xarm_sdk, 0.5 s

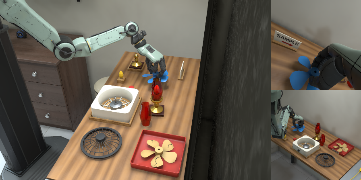R 578 442 78, 5 -1 -100, 99 -10 5, 26, tips 19 33 148, 31 78 150, 8 78 149, -14 51 68. Base. Camera 1110 -682 897, -41 69 -60, 88 48 -4
arm.set_servo_cartesian([578.3, 441.6, 78.1, 176.9, 0.2, 84.5])
arm.set_gripper_position(189)
arm.move_thumb(19.4, 32.9, 147.8)
arm.move_index(30.7, 77.5, 149.5)
arm.move_middle(8.1, 77.8, 149.0)
arm.move_ring(-13.5, 51.2, 67.8)
base.move(0.0, 0.0, 0.0)

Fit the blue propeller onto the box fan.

arm.set_servo_cartesian([565.7, 400.4, 113.1, 176.9, 0.2, 84.5])
arm.set_gripper_position(80)
arm.move_thumb(20.4, 45.9, 144.8)
arm.move_index(29.8, 71.2, 147.4)
arm.move_middle(8.0, 72.1, 147.1)
arm.move_ring(-13.5, 51.3, 67.6)
base.move(-0.1, 0.0, 0.0)
